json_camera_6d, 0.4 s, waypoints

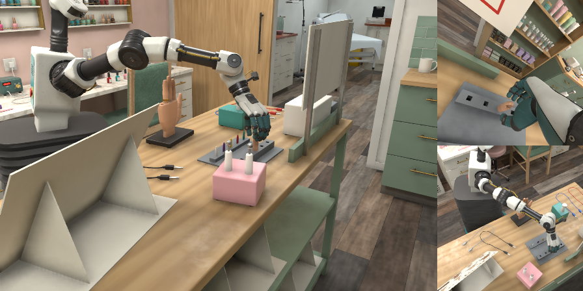R 123 -37 1200, -1 93 38, 70 27 -66, 39, tips 15 20 124, 21 74 125, 4 74 125, -12 74 121, -27 76 109. Base. Camera 503, 1 -93 -38
{"arm": {"position": [0.123, -0.037, 1.200], "rotation": [0.712, -0.258, 0.653, 0.702, 0.272, -0.657], "gripper": 0.039, "thumb": [0.015, 0.020, 0.124], "index": [0.021, 0.074, 0.125], "middle": [0.004, 0.074, 0.125], "ring": [-0.012, 0.074, 0.121], "little": [-0.027, 0.076, 0.109]}, "base": [0.000, 0.000, 0.000]}

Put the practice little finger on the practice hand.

{"arm": {"position": [0.123, -0.025, 1.204], "rotation": [0.712, -0.259, 0.653, 0.702, 0.272, -0.658], "gripper": 0.039, "thumb": [0.015, 0.019, 0.124], "index": [0.021, 0.074, 0.125], "middle": [0.004, 0.074, 0.125], "ring": [-0.013, 0.073, 0.121], "little": [-0.027, 0.076, 0.109]}, "base": [0.000, 0.000, 0.000]}
